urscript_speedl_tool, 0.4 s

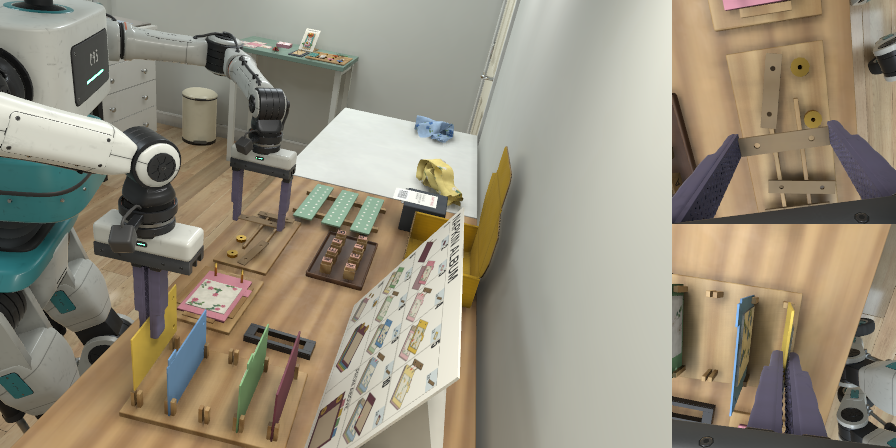R -191 507 571, 0 100 0, -99 0 17, 4. L -92 545 996, 0 100 -1, -97 1 24, 92. Base. Camera 620, 7 47 88, 99 -14 0

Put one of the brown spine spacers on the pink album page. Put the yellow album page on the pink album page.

speedl(in_tool([0.002, -0.002, -0.166, 0.00, 0.00, 0.00]), a=5) # right
rq_move(255) # right
speedl(in_tool([0.267, -0.002, -0.003, 0.00, 0.10, 0.00]), a=5) # left
rq_move(85) # left
set_base([0.000, 0.000, 0.000])
